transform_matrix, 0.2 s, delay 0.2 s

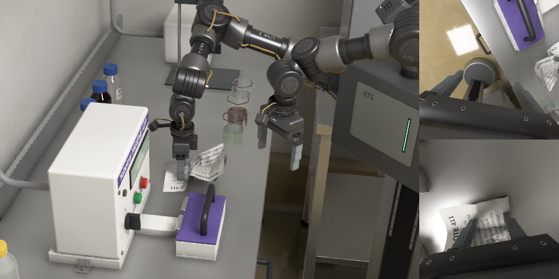R 508 -397 13, 1 0 -100, -62 -78 0, 61. L 452 -61 219, 0 0 -100, 0 -100 0, 110. Camera 1494 998 1135, -53 -68 -51, -80 60 3
right matrix: 0.784 -0.621 0.006 0.508 -0.621 -0.784 -0.004 -0.397 0.007 -0.001 -1.000 0.013; gripper: 0.061
left matrix: 1.000 -0.001 0.000 0.452 -0.001 -1.000 0.000 -0.061 0.000 0.000 -1.000 0.219; gripper: 0.110

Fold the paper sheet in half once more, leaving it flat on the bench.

right matrix: 0.783 -0.621 0.000 0.506 -0.621 -0.783 0.003 -0.399 -0.002 -0.002 -1.000 0.030; gripper: 0.057
left matrix: 1.000 0.000 -0.001 0.453 0.000 -1.000 0.001 -0.062 -0.001 -0.001 -1.000 0.219
